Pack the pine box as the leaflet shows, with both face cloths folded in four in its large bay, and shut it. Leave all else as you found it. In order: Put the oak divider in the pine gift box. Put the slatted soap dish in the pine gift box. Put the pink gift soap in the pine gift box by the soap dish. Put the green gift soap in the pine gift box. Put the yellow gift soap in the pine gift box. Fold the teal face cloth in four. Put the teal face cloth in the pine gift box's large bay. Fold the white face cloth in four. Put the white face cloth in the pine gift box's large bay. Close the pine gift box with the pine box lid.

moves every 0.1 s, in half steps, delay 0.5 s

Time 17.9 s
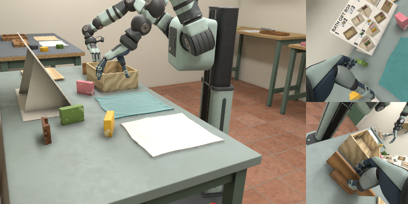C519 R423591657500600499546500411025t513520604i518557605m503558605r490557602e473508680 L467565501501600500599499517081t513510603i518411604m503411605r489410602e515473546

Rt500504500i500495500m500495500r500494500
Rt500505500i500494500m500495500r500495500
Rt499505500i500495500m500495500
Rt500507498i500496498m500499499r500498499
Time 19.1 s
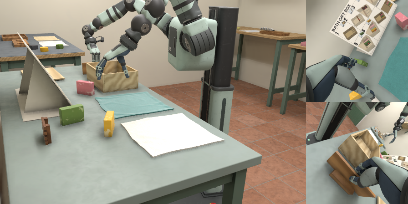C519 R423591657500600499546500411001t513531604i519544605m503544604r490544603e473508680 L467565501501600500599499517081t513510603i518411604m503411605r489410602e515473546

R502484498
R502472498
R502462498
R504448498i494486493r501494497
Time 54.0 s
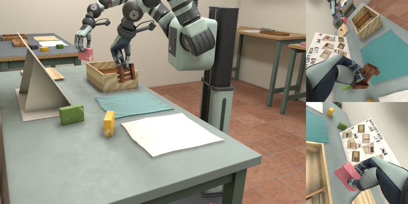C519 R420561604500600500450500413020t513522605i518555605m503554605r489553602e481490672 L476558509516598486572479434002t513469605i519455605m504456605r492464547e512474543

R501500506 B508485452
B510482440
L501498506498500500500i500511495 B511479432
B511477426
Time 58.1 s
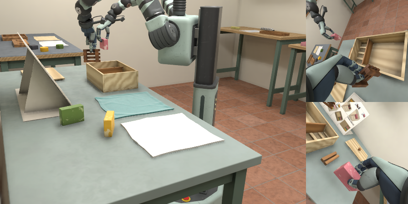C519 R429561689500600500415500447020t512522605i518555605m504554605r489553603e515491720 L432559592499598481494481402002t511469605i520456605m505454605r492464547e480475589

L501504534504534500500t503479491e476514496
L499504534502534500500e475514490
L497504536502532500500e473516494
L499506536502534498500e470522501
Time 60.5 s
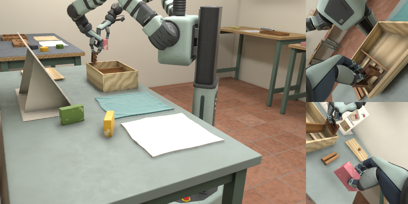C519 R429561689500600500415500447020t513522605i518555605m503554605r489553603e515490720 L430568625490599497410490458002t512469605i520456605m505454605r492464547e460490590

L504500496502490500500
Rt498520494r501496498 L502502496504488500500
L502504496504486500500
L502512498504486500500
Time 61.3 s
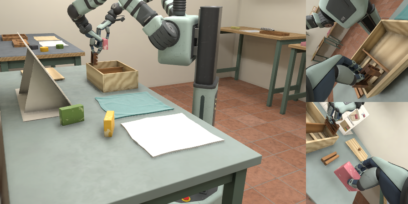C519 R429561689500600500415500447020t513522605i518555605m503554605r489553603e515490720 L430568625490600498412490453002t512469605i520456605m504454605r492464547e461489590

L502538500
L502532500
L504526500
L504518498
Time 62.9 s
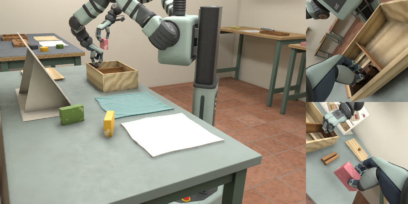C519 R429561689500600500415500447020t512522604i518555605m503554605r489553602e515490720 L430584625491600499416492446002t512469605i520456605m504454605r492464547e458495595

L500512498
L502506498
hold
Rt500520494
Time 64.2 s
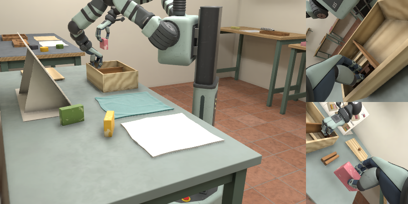C519 R429561689500600500415500447020t512522605i518555605m503554605r489553602e515490720 L430589624493600499416494447002t512469605i520456605m504454605r492464547e455498596

Li500499500m500499500
Lt500500499i500499500m500499500
Lt500502500i500497500m500497500
Lt500504500i500496500m499495500
Lm500497500
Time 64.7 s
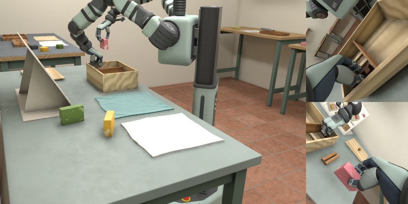C519 R429561689500600500415500447020t512522605i518555605m503554605r489553602e515490720 L430589624493600499416494447005t512471605i521455606m504454605r492464547e455498596

Lt501502500i500496500r500501502
hold
hold
Lr500500501
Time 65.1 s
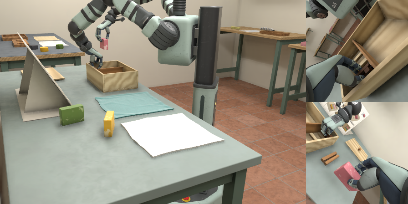C519 R429561689500600500415500447020t512522605i518555605m503554605r489553602e515490720 L429589624493600499416494447008t512472605i521453606m504451605r492464547e455499596

hold
hold
L502492498t500502500
L502484498
L502470498
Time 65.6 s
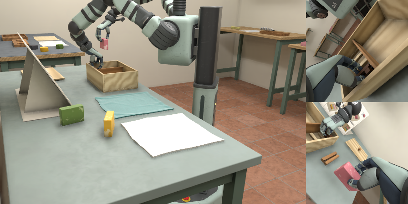C519 R429561689500600500415500447020t512522605i518555605m503554605r489553602e515490720 L430589624493600499416494447013t513474604i521448606m504449606r492465549e455499596

Rt501520494 L504460498
L504454498t500499500r500501502
L504456498t500498500m501500500r500501504
L502466500r500501505
L502480500i499500500
L502490500r500500502
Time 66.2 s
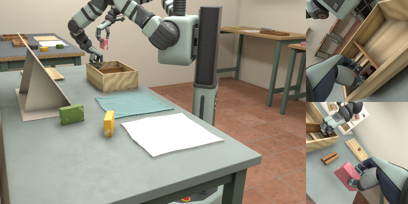C519 R429561689500600500415500447020t512522605i518555605m503554605r489553602e515490720 L429586624493600499416494447014t513475604i521448606m504449606r492465549e456497595

Lr500500501
Lr500500501
hold
L502498496t500501500i500499500m500498500
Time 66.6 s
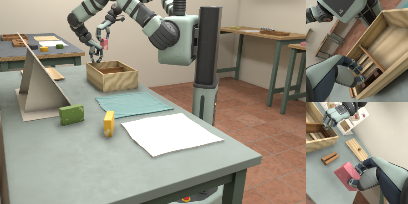C519 R429561689500600500415500447020t513522605i518555605m503554605r489553602e515490720 L430578624493600499416493447013t513474604i521448606m505449606r492466553e458493592

R502498496 L503494492502498498500t500505500i500495500m500494500
R503498494 L505488484502494498500t500508500i500492500m500491500
R503498490 L506476473500488496500t500511500i500490500m500489500
R505496486 L507464461500482496500t500511500i500489500m500489500
R506498481 L509454447501476494500t500509500i500491500m500491500
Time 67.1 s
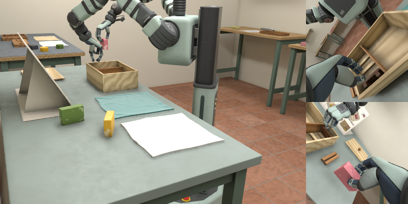C519 R429561689500600500415500447020t513522605i518555605m503554605r489553602e515490720 L430577624493600499416494447013t513473604i520448606m505449606r492466555e459492591

R506498477 L512450433501472494500t500506500
R506498473 L513458423501468494500
R505498469 L515470414500464496500
R505498465 L516486412500464498500
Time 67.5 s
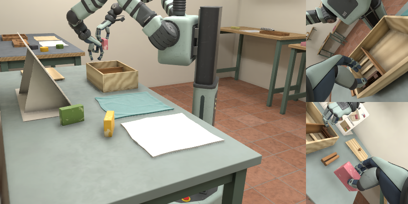C519 R429561688500600500415500447020t513522605i518555605m503554605r489553602e515490720 L430573621495600499419496442031t513482604i520439606m505438606r492466555e459491589

R507498463 L518494412500464500500
R506498459500500502500 L522498410500464500500
R506498455 L522498408500464500500
R508498453 L522498408500464500500
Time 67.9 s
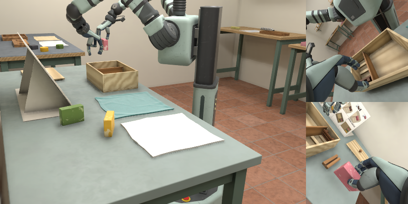C519 R430561683500600500415500447020t513522605i518555605m503554605r489553602e515489719 L432564607499600500433499426046t513490604i520432606m505431606r492466555e464483578

R508500451 L522500408498462500500
R508500449 L522500408498462498500
R508500451 L522500410500464498500e515498467
R508500451 L524500408500464500500e506502473
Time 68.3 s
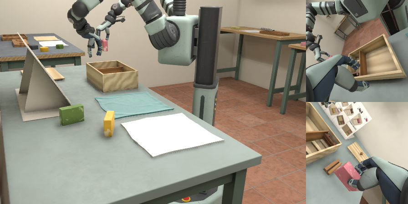C519 R431561675499600500415499447020t513522605i518555605m503554605r489553602e513488716 L435563588500600500455500411046t513490604i520432606m505431606r492466555e472477569

R506502451 L524500406498464500500e498506478
R506502449 L524498404498464500500e501508468
R506502451498500502500 L522498404500464500500
R506500451 L520498402500464500500
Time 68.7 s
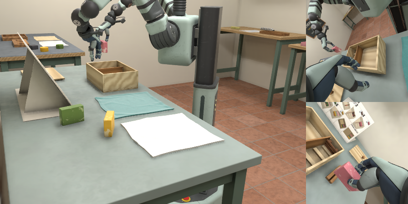C519 R432561665499600500415499447020t513522605i518555605m503554605r489553602e511486711 L439563569500600500481500402046t513490604i520432606m505431606r492466555e478474561

R506500451 L519498398498464500500
R506500453 L517498400498466500500e515518442
R504502455 L513498400500468500500e511524441
R502506456 L507500399500470500500e516530432
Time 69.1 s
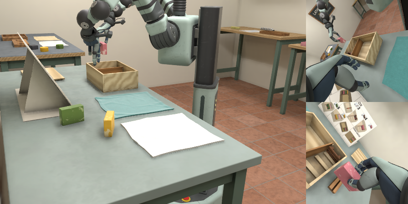C519 R432562654499600500415499447020t513522605i518555605m503554605r489553602e507485706 L444563549500600500507500400046t513490604i520432606m505431606r492466555e479475555

R504510457 L499502398500472500500
R505514461 L487510399498476500500e514550427
R505516467 L477516402498478500500e498566428
R504516474 L466524409498480500500e490580429
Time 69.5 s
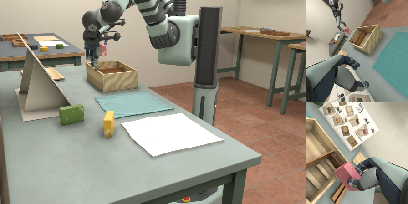C519 R433562644499600499415498447020t513522605i518555605m503554605r489553602e504484700 L447563527500600500532500405046t513490604i520432606m505431606r492466555e484477542

R504514478 L459532417500482500500e490594429
R502512480 L458542435500488500500e491594439
R504510482 L462552451498492502500
R503508486 L471554472498494502500
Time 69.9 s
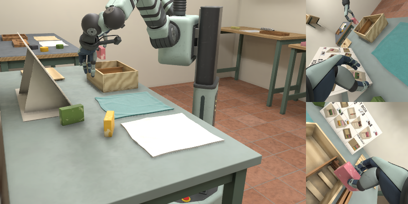C519 R433565636498600499415498447020t513522605i518555605m503554605r489553602e501484693 L445564509500600500548500412046t513490604i520432606m505431606r492466555e488485527

R503506492 L483550489
R504504496 L494536499
R504500496 L498524500
L500512500
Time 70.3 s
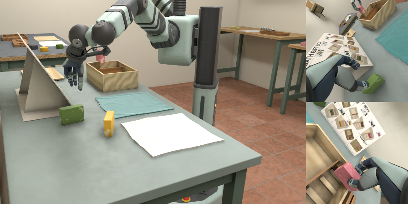C519 R433568630499600499415499447020t513522605i518555605m503554605r489553602e498485689 L436573490501600501559500419046t513490604i520432606m505431606r492466555e486503513

R502498500
hold
hold
hold
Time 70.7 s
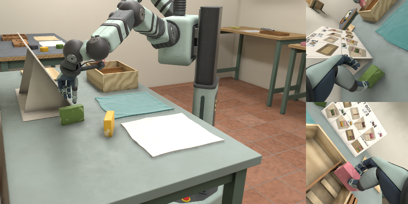C519 R433570628499600499415498447020t513522605i518555605m503554605r489553602e496486688 L432582487501600500560500420046t513490604i520432606m505431606r492466555e484513509

hold
hold
R504498504 L505496506
hold
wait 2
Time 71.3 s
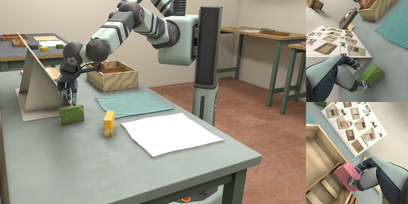C519 R433570628498600499415498447020t513522605i518555605m503554605r489553602e496486687 L432584487500600500560500420046t513490604i520432606m505431606r492466555e483514509

hold
R502500502502500500500
R504502502502502500500 L502498502
R504508504502502500500
R506514503502502500500
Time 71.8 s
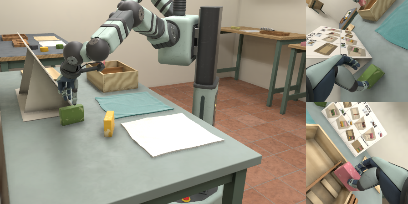C519 R433570628498600499415498447020t513522605i518555605m503554605r489553602e496486687 L432583487500600500560500420046t513490604i520432606m505431606r492466555e483513509

R504522504
R504528502502500500500
R504534502e480522496
R504536500
R502534502
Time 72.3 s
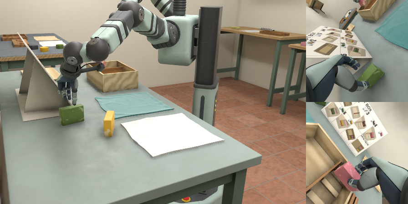C519 R434571628499600500415499448020t513522605i518555605m503554605r489553602e496486687 L432583487500600500560500420046t513490604i520432606m505431606r492466555e483513509

R502530502
R502524502
R504520500
R502512500
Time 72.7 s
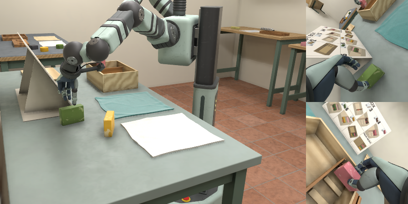C519 R434577628499600502414500448020t513522605i518555605m503554605r489553602e493489686 L432583487500600500560500420046t513490604i520432606m505431606r492466555e483514509

R502508502t499519494i500490497r501497499
hold
hold
hold
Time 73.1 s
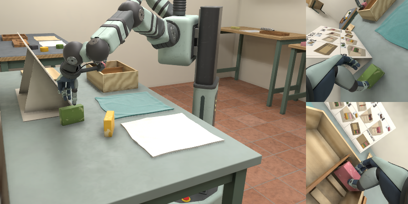C519 R434584628499600502414500448020t513522605i518555605m503554605r489553602e490492685 L432583487500600500560500420046t513490604i520432606m505431606r492466555e483514509

hold
hold
R502500502
R502502502
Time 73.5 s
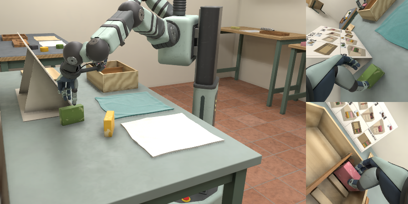C519 R434586628499600502414500448020t513522605i518555605m503554605r490553602e489494685 L432583487500600500560500420046t513490604i520432606m505431606r492466555e483514509

R504506502
R504510500
R504514500
R502514502
R504516502
R504518502
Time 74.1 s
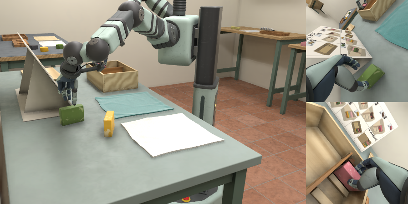C519 R434587629499600502414500448020t513522605i519555605m503554605r490553602e489494685 L432583487500600500560500420046t513490604i520432606m505431606r492466555e483514509

hold
hold
R504518504t500516496i499493498m500496499r500499500
R506518503501500494500t500505499i500498499m500499499
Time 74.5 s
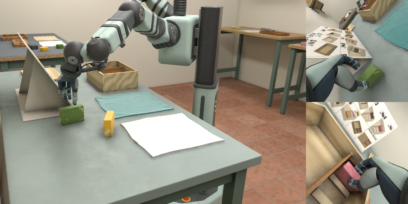C519 R434588628498600501414499448020t513522605i518554605m503553605r490553602e488495685 L432583487500600500560500420046t513490604i520432606m505431606r492466555e483514509

Rt500499500i500501500m500501500r500501500
hold
Ri500501500m500502501r500502500
Rt500501500i500502500m500503501
Rt500499499i500503500m500505501r500503500
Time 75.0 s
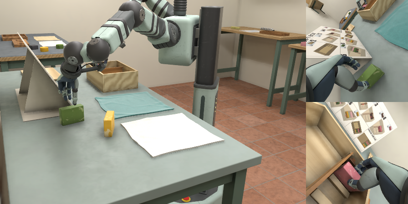C519 R434588628496600501414497448020t513521605i518554605m503553605r490553602e488495685 L432583487500600500560500420046t513490604i520432606m505431606r492466555e483514509

Rm500506501
Rm500506502
Rm500507503
Rm500507503
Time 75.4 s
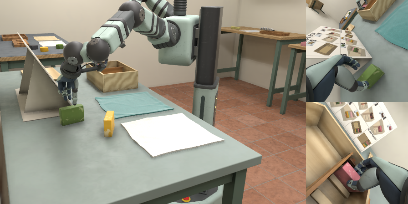C519 R434588628497600501414497449023t513518605i518555605m503553604r490554602e488495685 L432583487500600500560500420046t513490604i520432606m505431606r492466555e483514509

Rm500508503
Rm500508503
Rm500509503
R504514502
R504508502m500509503 L500500502
R502498502m500509503
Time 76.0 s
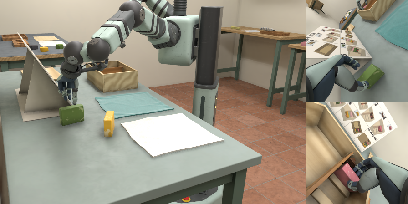C519 R434588628497600501414498449026t513517604i518558605m503554603r490557602e488495685 L432583487500600500560500420046t513490604i520432606m505431606r492466555e483514509

R502480502m500507503 L500502502
R502460502 L502504502
R504434504m500498499r500501500 L504504502
R507420511t500501500i500501500m500495498r500502500 L504504502
R503418532r500502500 L502506504
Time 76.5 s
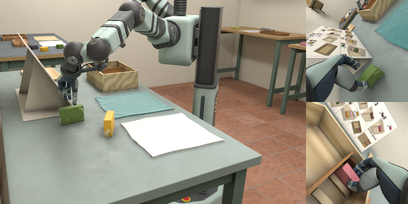C519 R434588629497600501414498449028t513517604i518558605m503559605r490557602e488495685 L432583487500600500560500420046t513490604i520432606m505431606r492466555e483514509

R495426557498502500500t500502500i499501500 L500508504
R491440579498504500500e537486559 L500510504
R492456591 L502512502
R496474597500504498500 L504512502
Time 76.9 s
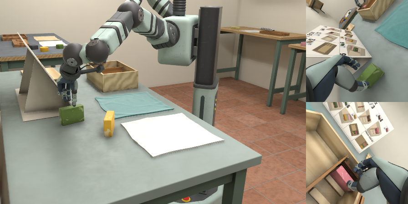C519 R434578629499600502414500448030t513517604i518558605m503563606r490558602e492490686 L432585487500600500560500420046t513490604i520432606m505431606r492466555e483514509

R501484600500506500500 L504512502
R505488600500506500500 L502512502
R509490600500506500500 L502510502
R512494593500506500500 L502508502
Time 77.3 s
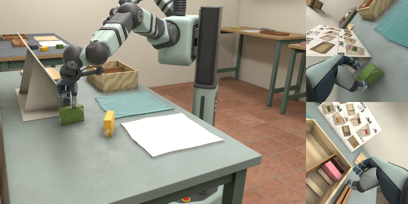C519 R433564641499600501413499450027t513519604i518559605m503559605r490559602e501484694 L431587488500600500560500420046t513490604i520432606m505431606r492466555e482515509

R514496587500506500500 L504506502
R512496573500506500500 L504504502
R511498559 L502504502
R507500540
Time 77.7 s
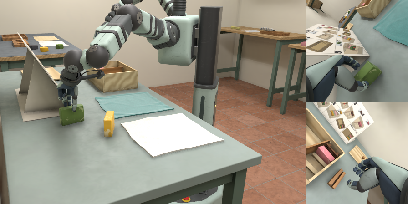C519 R433561662499600500412500453027t513519604i517559605m503559605r490559602e509484707 L431590488500600500560500420046t513490604i520432606m505431606r492466555e481516509

R504498526500502500500 L502502500
R503498512
R505498506
hold
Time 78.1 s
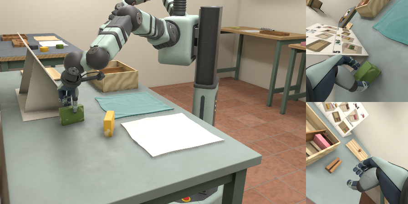C519 R435560679499600500410500457027t513519604i517559605m503559605r490559602e517486716 L431591488500600500560500420046t513490604i520432606m505431606r492466555e481517509

hold
hold
Lt500496500i500503500m500504500
Lt500494500i500505500m500505500
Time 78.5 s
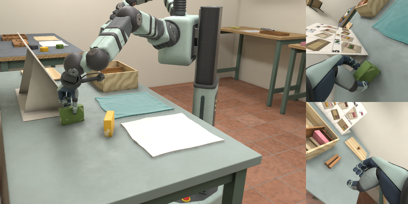C519 R436560683500600500409500458027t513519604i517559605m503559605r490559602e520487719 L431592488500600500560500420046t513490604i520432606m505431606r492466555e481518509

Lm500505500
Lt500495500i500506500m500506500
Lt500496500i500506500m500506500
Lt500496500i500506500m500506500
Lt500496500i500506500m500506500
Lt500496500i500506500m500506500
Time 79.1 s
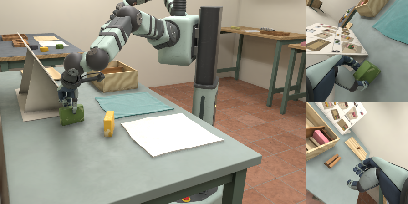C519 R436560683500600500409500458027t513519604i517559605m503559605r490559602e520487719 L431592488500600500560500420043t513488604i520433606m505433606r492466555e481518509

Lt500496500i500506500m500506500
Lt500500499i500507500m500504500
Lt500492498i500504498m500504498
Lt501484496i499507497m500506497r500500498
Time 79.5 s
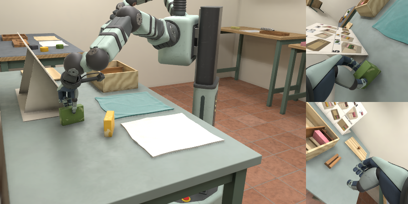C519 R436560683500600500409500458027t513519604i517559605m503559605r490559602e520487719 L431592488500600500560500420028t513482605i520441606m505441606r492466555e481518509

Lt502476493i499508496m499508495
Lt502478494m499508496r500500497
Li498510497m499509496
L502492502r500500498
